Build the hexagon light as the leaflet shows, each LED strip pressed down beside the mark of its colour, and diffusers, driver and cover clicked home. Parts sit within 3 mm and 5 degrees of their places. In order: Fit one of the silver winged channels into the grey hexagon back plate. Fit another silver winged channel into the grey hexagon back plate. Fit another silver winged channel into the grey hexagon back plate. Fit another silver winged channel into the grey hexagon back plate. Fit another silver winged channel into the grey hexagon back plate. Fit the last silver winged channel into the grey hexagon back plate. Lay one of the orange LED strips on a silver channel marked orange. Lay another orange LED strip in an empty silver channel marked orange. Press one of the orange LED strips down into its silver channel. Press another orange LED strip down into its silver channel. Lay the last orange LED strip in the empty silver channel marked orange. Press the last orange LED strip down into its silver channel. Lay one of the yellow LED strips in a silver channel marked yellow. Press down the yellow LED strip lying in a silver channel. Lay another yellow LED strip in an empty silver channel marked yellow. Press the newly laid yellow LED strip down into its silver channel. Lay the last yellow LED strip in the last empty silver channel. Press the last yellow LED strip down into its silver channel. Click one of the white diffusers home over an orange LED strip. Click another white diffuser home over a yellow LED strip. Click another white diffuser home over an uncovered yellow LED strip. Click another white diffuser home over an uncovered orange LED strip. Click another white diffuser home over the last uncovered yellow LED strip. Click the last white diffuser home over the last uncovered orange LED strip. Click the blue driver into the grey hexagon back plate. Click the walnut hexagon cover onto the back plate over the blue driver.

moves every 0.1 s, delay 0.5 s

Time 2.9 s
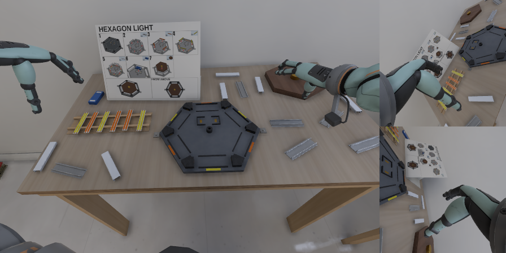C548 R571577352505582557439457567081t513490603i518589604m503590605e619550249 L432550322500600500461500408081t513510603i518411604m503410605e370543266 E523541

R507508484489502502500
R504505489492501502500
R502501494
hold
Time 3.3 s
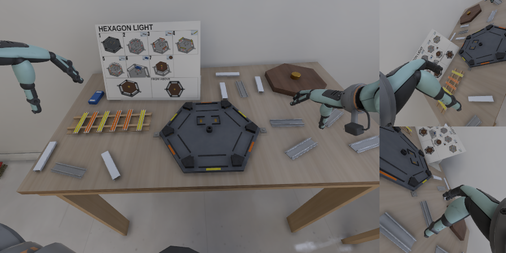C548 R582593340504598520452485586081t513490603i518589604m503590605e621549245 L432549322500600500461500408081t513510603i518411604m503410605e370543266 E523541

hold
R500499499
hold
R500498498
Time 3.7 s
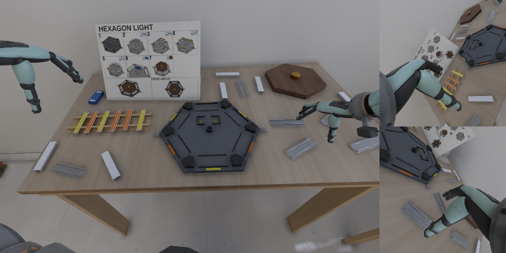C548 R586598332500600501455499589081t513490603i518589604m503590605e622548243 L432549322500600500461500408081t513510603i518411604m503410605e370543266 E523541

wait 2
R500499498t500501500i500499500m500499500
R500501498t500505501i500497501m500498500
R499504499t500520504i500488503m500492501
R499508499t500506501i500494501m500495500
